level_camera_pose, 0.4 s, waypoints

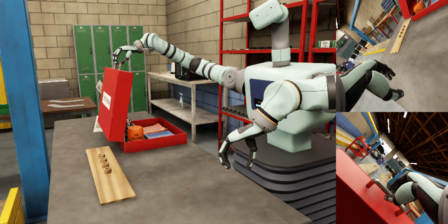R -240 49 1311, -47 86 -18, -80 -50 -32, 6, tips 14 33 104, 18 51 105, 3 52 104. L 170 282 627, 0 100 0, 98 0 -21, 38, tips 13 -14 105, 18 -65 105, 3 -65 105. Base. Camera 448, -1 22 97, 100 3 0
R440512578453586482420450468006t500500500i500500500m500500500 L542571407500600500598500479038t500500500i500500500m500500500 B500500500

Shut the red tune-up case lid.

R452515583454587481420450468000t502523489i499487495m500493497 L543571407500600500598500479039i500501500 B500501500
